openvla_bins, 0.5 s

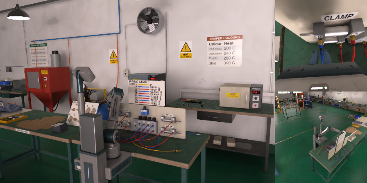R -229 259 2432, 27 78 56, 87 5 -50, 17. Base. Camera 1625, -3 -99 -16

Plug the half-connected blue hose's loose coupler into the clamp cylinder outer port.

124 129 121 129 128 128 22 128 128 128
